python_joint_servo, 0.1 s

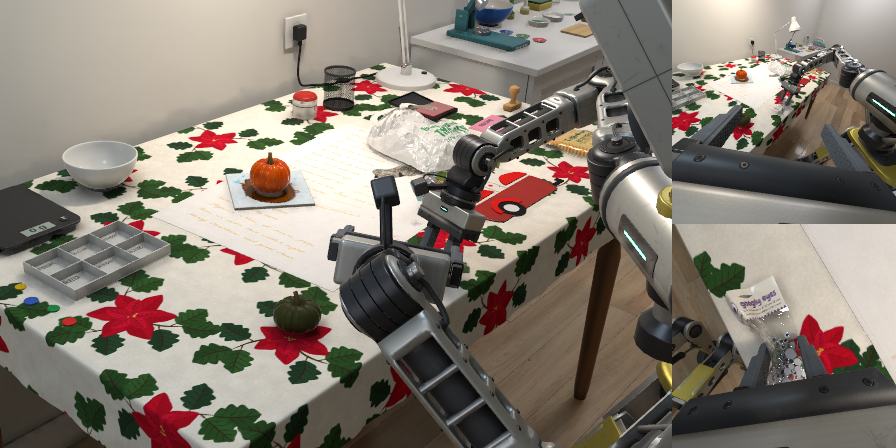R joints 73 111 -90 135 -94 53 -8, 290 -371 27, 32 19 -93, 51 -86 0, 38. L joints 67 35 -29 88 -51 89 -49, 432 94 325, -23 -93 -27, -96 26 -8, 110. Torso joints 281. Camera 592 972 812, -9 -88 -46, -100 8 4
right.servo_j([1.267, 1.943, -1.570, 2.352, -1.640, 0.918, -0.138])
right.gripper.move(0.038)
left.servo_j([1.161, 0.609, -0.502, 1.539, -0.897, 1.550, -0.856])
left.gripper.move(0.110)
torso.move(0.281)

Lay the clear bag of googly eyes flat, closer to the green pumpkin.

right.servo_j([1.256, 1.944, -1.588, 2.345, -1.653, 0.895, -0.144])
right.gripper.move(0.078)
